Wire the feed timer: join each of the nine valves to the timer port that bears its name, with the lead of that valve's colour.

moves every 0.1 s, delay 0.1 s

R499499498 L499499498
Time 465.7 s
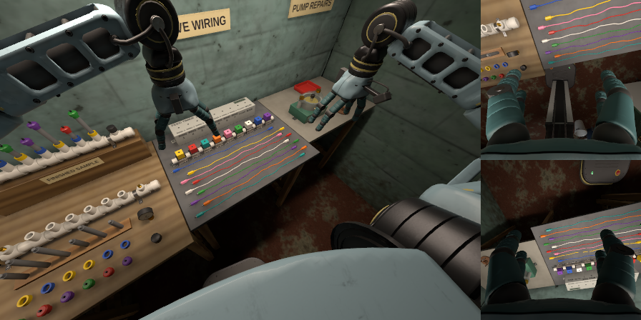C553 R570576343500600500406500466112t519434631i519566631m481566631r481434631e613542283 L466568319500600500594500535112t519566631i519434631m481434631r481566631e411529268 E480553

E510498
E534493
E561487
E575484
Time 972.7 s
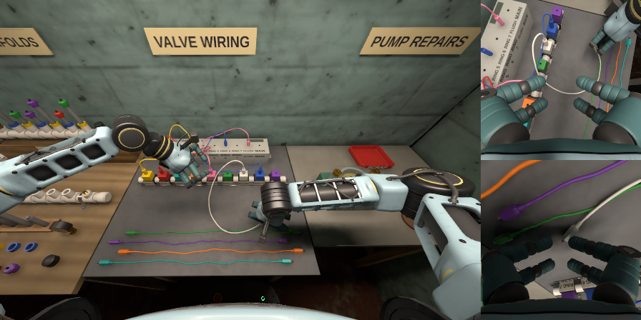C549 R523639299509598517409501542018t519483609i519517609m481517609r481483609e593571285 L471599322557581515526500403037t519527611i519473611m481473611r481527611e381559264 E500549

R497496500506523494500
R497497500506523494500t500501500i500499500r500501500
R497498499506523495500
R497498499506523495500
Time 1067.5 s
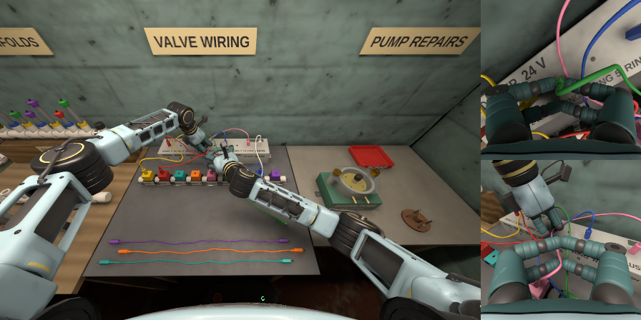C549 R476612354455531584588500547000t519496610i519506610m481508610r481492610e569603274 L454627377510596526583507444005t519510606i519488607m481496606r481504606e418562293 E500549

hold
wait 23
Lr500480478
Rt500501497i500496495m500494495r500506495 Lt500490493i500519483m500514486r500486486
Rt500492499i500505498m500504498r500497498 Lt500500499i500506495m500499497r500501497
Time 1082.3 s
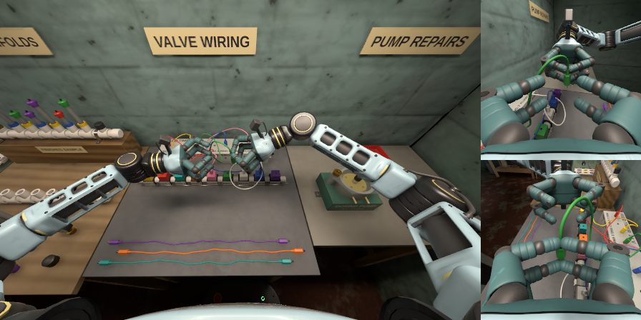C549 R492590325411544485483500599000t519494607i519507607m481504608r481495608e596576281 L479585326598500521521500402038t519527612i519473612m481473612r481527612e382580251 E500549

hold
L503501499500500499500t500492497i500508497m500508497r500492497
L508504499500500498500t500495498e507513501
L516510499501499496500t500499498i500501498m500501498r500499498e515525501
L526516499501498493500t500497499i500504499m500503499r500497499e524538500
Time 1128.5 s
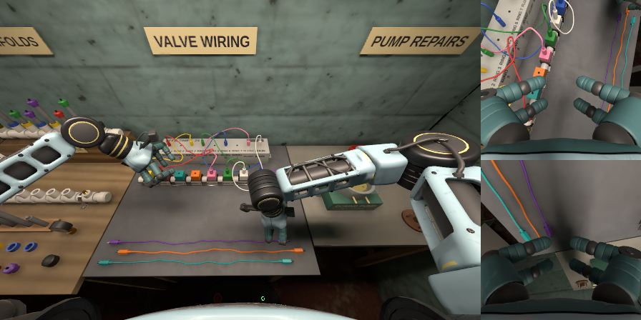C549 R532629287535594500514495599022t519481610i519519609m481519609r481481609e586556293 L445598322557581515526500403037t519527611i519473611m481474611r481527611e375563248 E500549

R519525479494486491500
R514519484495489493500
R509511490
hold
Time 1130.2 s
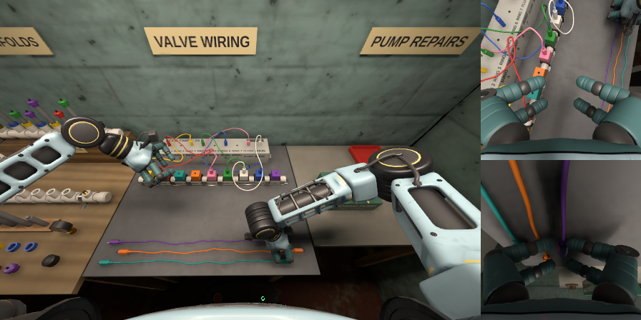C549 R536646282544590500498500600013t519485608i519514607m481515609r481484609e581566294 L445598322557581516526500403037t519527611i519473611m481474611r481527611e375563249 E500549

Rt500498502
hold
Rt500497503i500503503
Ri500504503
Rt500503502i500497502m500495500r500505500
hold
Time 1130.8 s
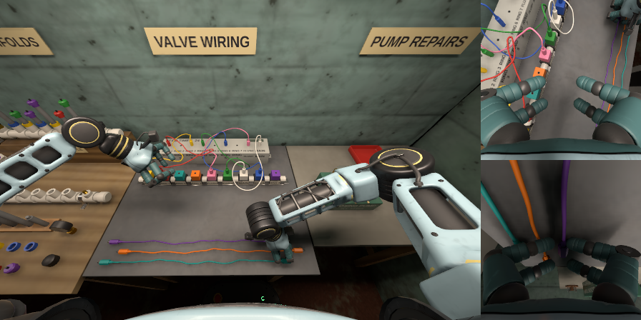C549 R536646282543590500498501600013t518485607i519514607m481516609r481484609e581566293 L445599322557581516526500403037t519527611i519473611m481474611r481527611e375563249 E500549

Rm500495500
Rt500504502i500497502m500495500r500505500
Ri500497502m500495500r500505500
Rt500503502i500497502m500495500r500505500
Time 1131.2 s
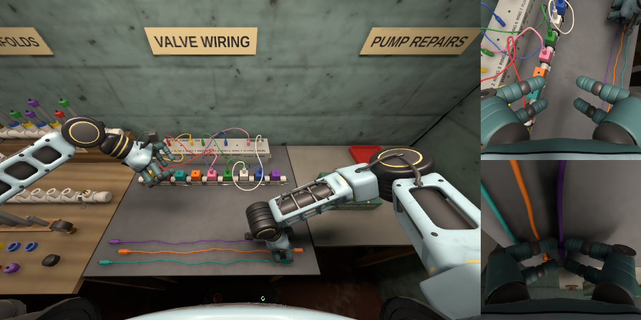C549 R535646282543590500498500600005t518490608i519511607m481510609r481490609e581566293 L445599322557581516526500403037t519527611i519473611m481474611r481527611e375563249 E500549

Rt500498501i500502502m500495500r500505500
Rm500495500r500505500
Rm500495500r500505500
Rm500494499r500505499
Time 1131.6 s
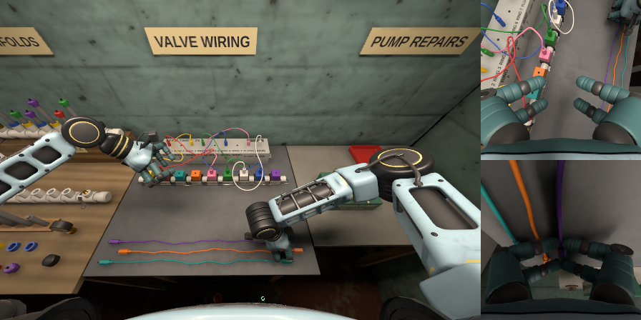C549 R535646282543590500498500600003t518490607i519509607m481506610r481494610e581566293 L445599322557581516526500403037t519527611i519473611m481474611r481527611e375563249 E500549

Ri500502502m500496499r500502499
Rt500501500i500497499m500494495r500506494
Rr500507494
Rt500502500i500496499m500494495r500508494
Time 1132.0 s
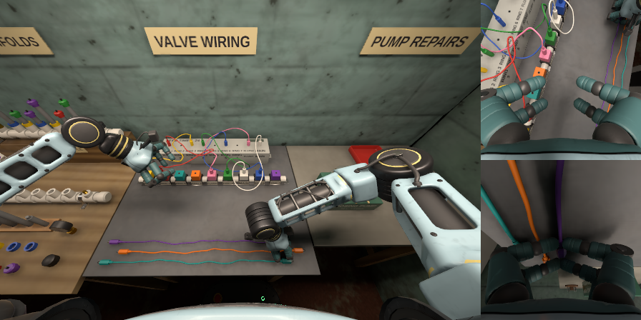C549 R536646282543590500498500600003t518490607i519509606m481505610r481494610e581566293 L445598322557581516526500404037t519527611i519473611m481474611r481527611e375563249 E500549

Rm500493495
hold
Rt500503499i500496498m500492494r500509493
hold
Lt500501501i500499501m500499501r500501501
R501500499t500501501i500498500m500495496r500506496 L502500498501500499500
R501496499t500500501i500499501m500496497r500505497 L504500498501500497500
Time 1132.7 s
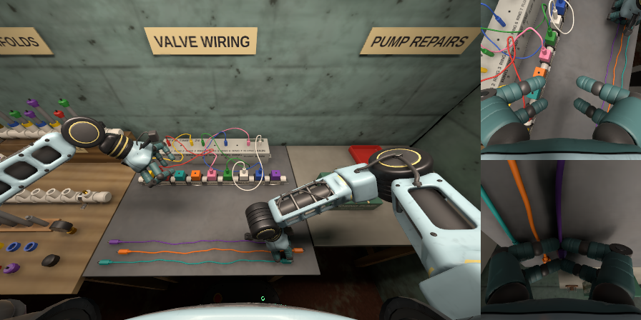C549 R536646282543590500498500600001t518491606i519508606m481505609r481494609e581566293 L445598322557581516526500404038t519527611i519473611m481473611r481527612e375563248 E500549

R501488499e501491502 L506501496502500494500
R501479500500500501500 L508502495502501492500
R498472501500500503500i500498499m500495497r500506496 L510502493503501489500
R495469503499499506500 L511503492503501487500
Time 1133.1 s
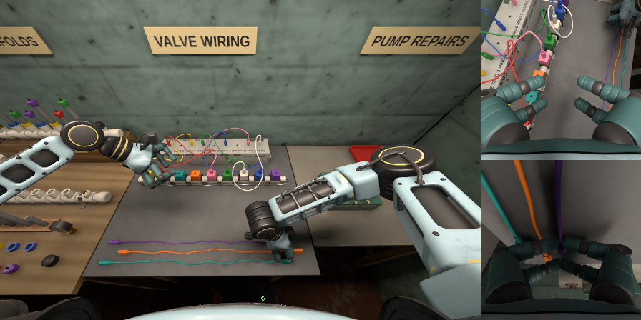C549 R535642282543590500498500600001t518491608i519508607m481505609r481494610e582562293 L447599321562577517526500403039t519528612i519472612m481473612r481527612e374562245 E500549

R490471506499499511500t500501500i500498499m500494496r500507496 L513504491504501485500
R487475509498499516500t500502499i500498499m500493495r500507495 L514504491504501485500
R484480511498499520500i500497499r500508495 L514504491504501484500
R482484513498498523500t500502499i500497498m500492494r500508494 L514504491504500484500
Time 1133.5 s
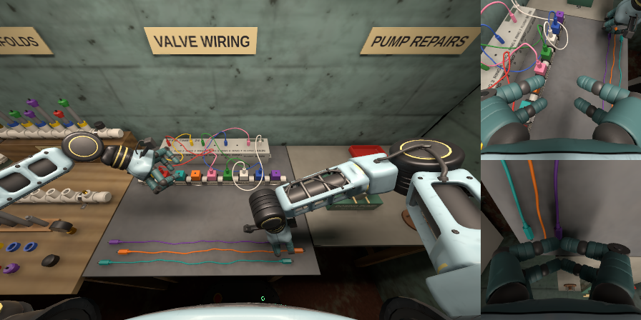C549 R532633284531595499497502600000t518492607i519506607m481505610r481494610e589558291 L451600319574565519524500403039t519528612i519472612m481473612r481528612e373560242 E500549

R480485514498498524500t500502499i500497498m500491494r500509494 L514505491504500484500
R479486514498498524500t500501500i500499499m500493495r500507495 L515505491504500484500
R479486514498498524500t500499502i500502502m500497498r500503498 L515505491504501484500
R480486514498498525500t500499501m500498498e523499483 L514505491504501484500
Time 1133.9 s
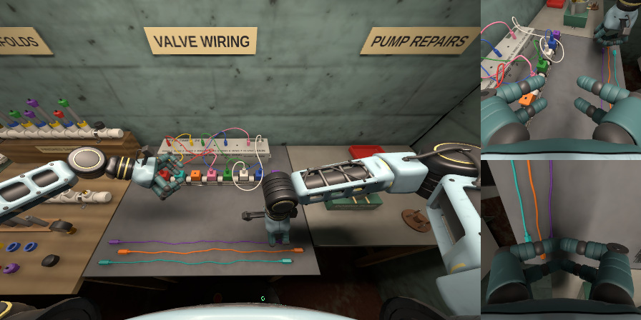C549 R524628288505600497495504600000t518493607i519506606m481505610r481494610e597557287 L456601316584550521524500403039t519528612i519472612m481473612r481528612e373559239 E500549

R480486515498498525500i500501501r500502497 L514505491504501484500
R480487514498498525500t500505496i500492495m500490491r500510491 L514505491504501483500
R479487514498498525500i500492494m500489490r500511490 L515505491504501483500
R479487514498498525500t500505496i500492494 L514505491504500484500
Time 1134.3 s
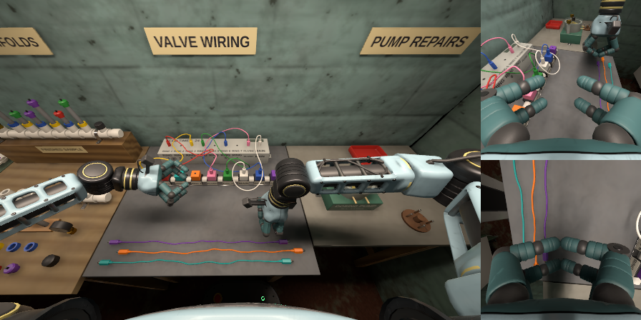C549 R517624293479597494491505599000t518493607i519505607m481505609r481494609e603558281 L461603314592533521523500403039t519528612i519472612m481473612r481528612e373563239 E500549

R479487514498498525500t500501499i500498498m500495495r500506495 L514505491504500484500
R479487514498499525500t500498501i500503501m500500499r500500499 L515505491504500484500
R479487514498499525500 L516504492504501485500e509533495
R479487514498499525500t500498501i500503501m500500499r500500499 L516504493503501487500e511535494
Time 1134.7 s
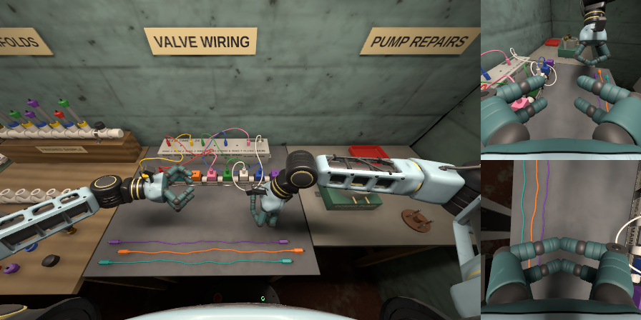C549 R509620298453588490488504599000t518492607i519506607m481506608r481494609e607561278 L465604311596515522522500403039t519528612i519472612m481473612r481528612e375571238 E500549

R479487515499499525500t500502498i500497497m500495495r500505495 L518503493503501489500e513536494
R479488514499499525500t500508494i500489491m500488488r500512488 L519503494502500491500e513533494
R479488514498498525500i500488491m500488488r500512488 L520502496502500494500e514530496
R479488514498498524500t500505497i500492494m500490491r500510491 L521501497e513526497
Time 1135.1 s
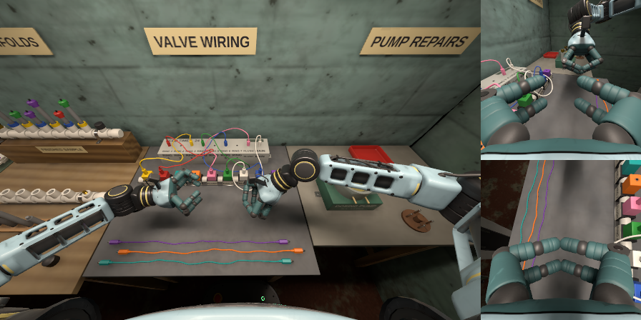C549 R501615302432572488485503599000t518494606i519505605m481505606r481495607e607566276 L471605309598502521521500402039t519528612i519472612m481473612r481528612e379581236 E500549

R480488514498499524500t500501499i500497498m500495496r500505496 L519500498e512522499
R481489513499499522500t500498501i500502501m500500499r500500499 L517500499e510517500
R485491510499499518500t500496502i500505502m500503501r500497501 L513499499e508513501
R489493507499500514500m500503501 L510499499e507510501
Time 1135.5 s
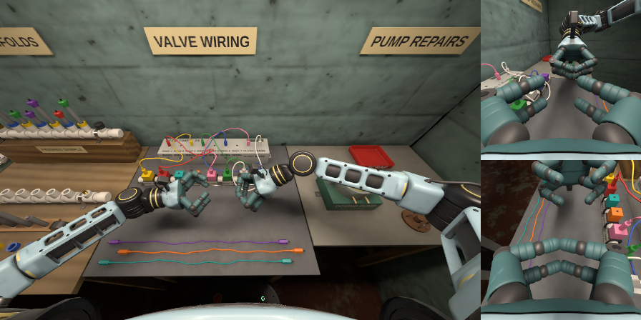C549 R494611307416552484482501598000t518492607i519506606m481506606r481494607e605573275 L477605309598500521521501402039t519528612i519472612m481473612r481528612e382587235 E500549

R493496504t500501499i500499498m500498497r500503497
Rt500502501i500499502m500503502r500497502
Rm500502502r500498502
Rt500502502i500499503m500502503r500498503
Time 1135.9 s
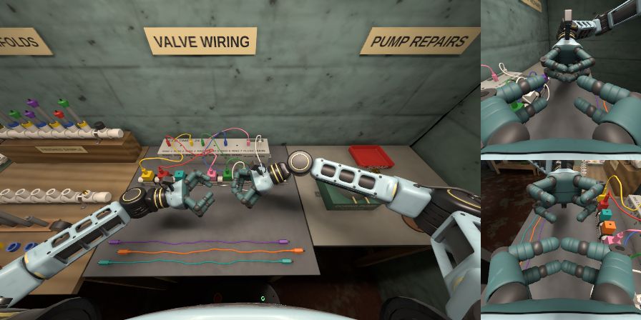C549 R492610308412544484482500598000t518492608i519507607m481508607r481492607e604576275 L479605309598500521521501402039t519528612i519472612m481473612r481528612e383589235 E500549

Rt500503501i500498502m500500502
Rm500499501r500502501
Ri500498500m500498500r500503500
Rt500502498i500497498m500499498r500501498
Rr500501498
Rm500499499
hold
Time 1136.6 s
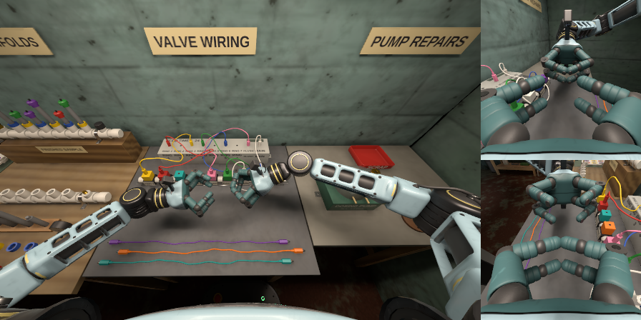C549 R492610309412544484483500598000t518494609i519506609m481508608r481493608e604576275 L479605309598500521521501402039t519528612i519472612m481473612r481528612e383589235 E500549

Rr500501500
R502500498500500498500t500500499i500499499r500500501
R505501496501500496500t500495500i500504500m500504501r500496501
R510503493501501491500t500491500i500510500m500508501r500492501
R515504489501501486500t500490500i500510500m500508501r500491501
R519506486502501481500
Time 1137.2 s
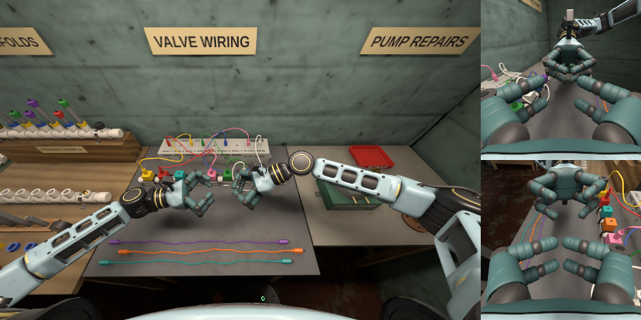C549 R494611307415551485483501599011t518486609i519513609m481513609r481487609e605573275 L479605309598500521521501402039t519528612i519472612m481473612r481528612e383589235 E500549

R522507485502502478500t500497500r500497500
R524508484502502477500
R525509484502502476500t500501500
R525509483502502475500
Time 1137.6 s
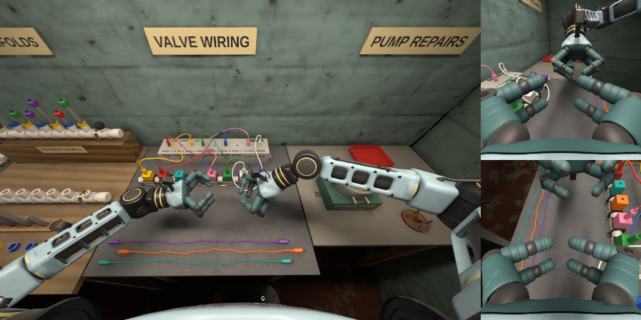C549 R502614302430570488486503599018t518483609i519517609m481516609r481484609e608565275 L479605309598500521521501402039t519528612i519472612m481473612r481528612e383589235 E500549

R525509483502502475500i500499500
R525509483502502475500e499481506
R525509483503502475500
R525509484503502475500
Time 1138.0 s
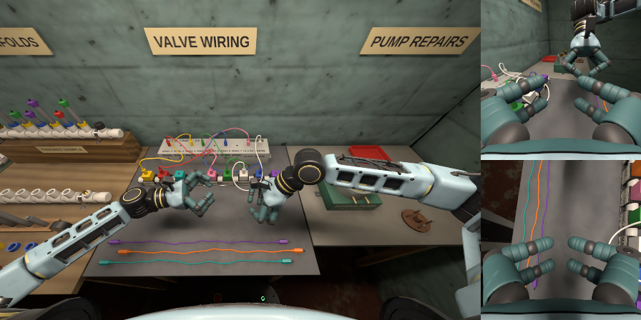C549 R511618297451587491489504599016t518484609i519516609m481516609r481484609e609560276 L479605309598500521521501402039t519528612i519472612m481473612r481528612e383589235 E500549

R525509483502502475500
R524509483502502475500
R524510483502502475500
R524510483502502475500
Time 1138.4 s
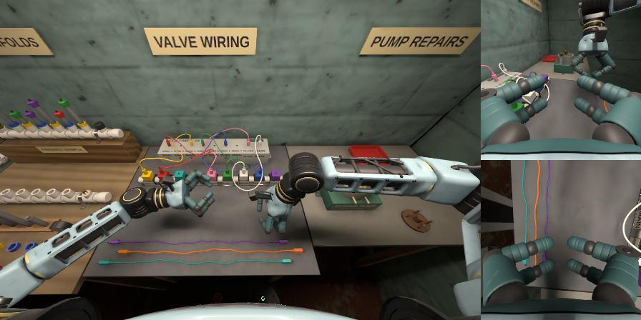C549 R519621292476597495493504600016t518484609i519516609m481516609r481484609e606556279 L479605309598500521521501402039t519528612i519472612m481473612r481528612e383589235 E500549

R524511484502502475500
R523512484502501475500
R522515484502501475500e474498520
R521519485502502475500e470501521
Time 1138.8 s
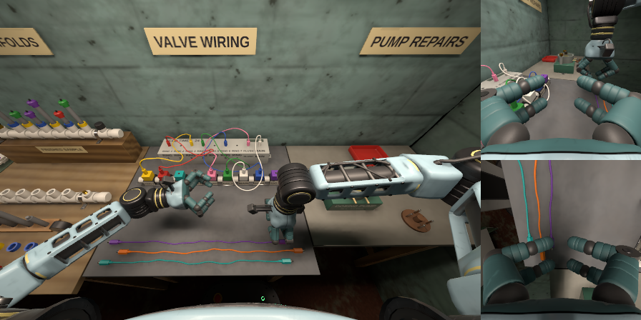C549 R527625287504600497495503600016t518484609i519516609m481516609r481484609e600556284 L479605309598500521521501402039t519528612i519472612m481473612r481528612e383589235 E500549

R520522486502502475500
R518523487502502475500
R516522488503501477500
R514519490503501480500
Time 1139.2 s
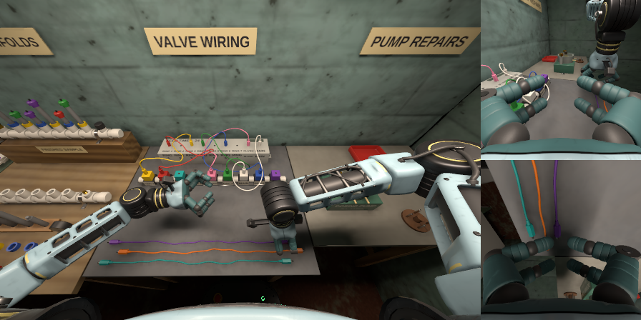C549 R534633283530595499498502600016t518484609i519516609m481516609r481484609e590558291 L479605309598500521521501402039t519528612i519472612m481473612r481528612e383589235 E500549

R511515492502501485500
R508510494501501490500
hold
hold
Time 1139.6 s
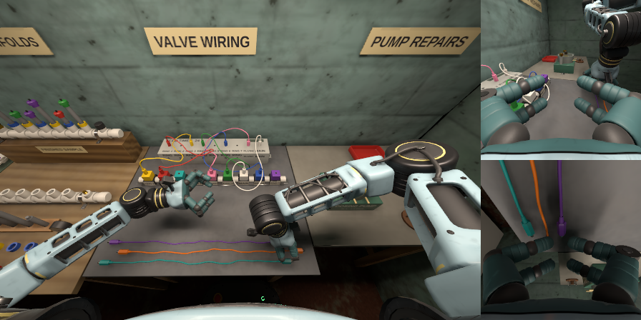C549 R537636281543590500499500600016t518484609i519516609m481516609r481484609e584561293 L479605309598500521521501402039t519528612i519472612m481473612r481528612e383589235 E500549

hold
hold
R499505499500499500500
R497510500
R496517500500498500500
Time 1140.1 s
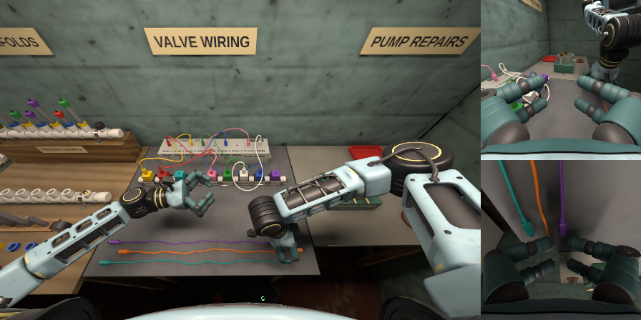C549 R537637281544590500499500600016t518484609i519516609m481516609r481484609e583561293 L479605309598500521521501402039t519528612i519472612m481473612r481528612e383589235 E500549

R496521500
R497521500
R498518499
R500514499
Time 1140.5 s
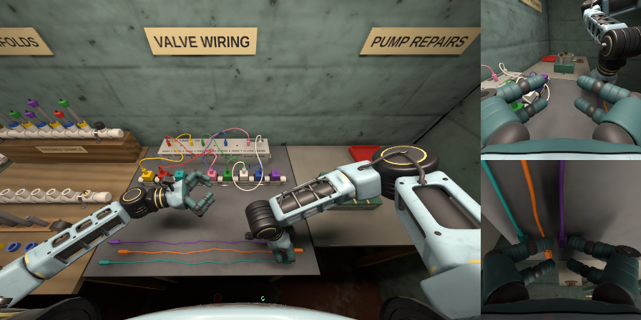C549 R536644281544590501498500600016t518484609i519516609m481516609r481484609e580565293 L479605309598500521521501402039t519528612i519472612m481473612r481528612e383589235 E500549

R501509499
R501506499
Ri500501501
Ri500501502
